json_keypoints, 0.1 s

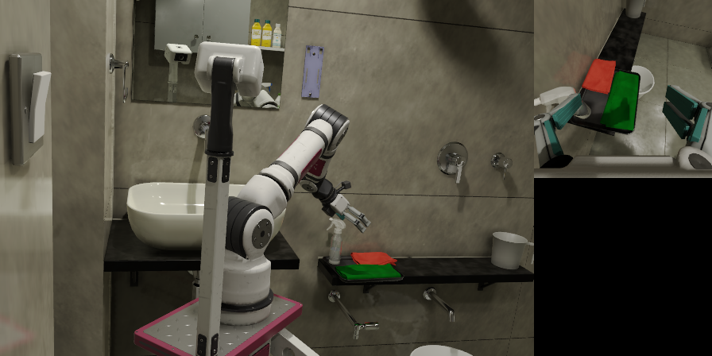R 358 -737 811, -43 -62 -65, -85 52 6, 120. Camera -274 906 1351, 51 -83 -23, -84 -54 8
{"arm": {"points": [409.6, -662.2, 890.0, 418.3, -773.2, 806.9, 298.7, -701.1, 815.9]}}

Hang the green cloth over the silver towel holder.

{"arm": {"points": [424.5, -658.6, 872.5, 425.7, -768.5, 787.5, 310.2, -690.5, 800.3]}}
